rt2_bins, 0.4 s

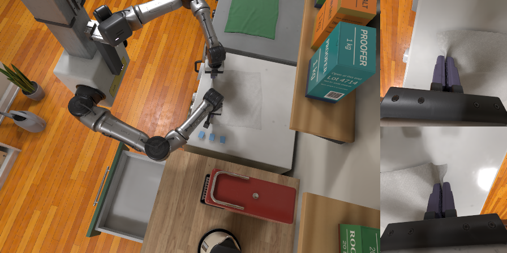R 583 -50 898, 1 0 -100, -99 -13 -1, 2. L 544 178 898, 0 0 -100, 97 23 0, 2. Base. Camera 598 -535 2036, -8 32 -94, 97 24 0

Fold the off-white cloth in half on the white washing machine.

0 72 150 157 127 128 114 255 88 151 157 129 128 105 255 128 128 128
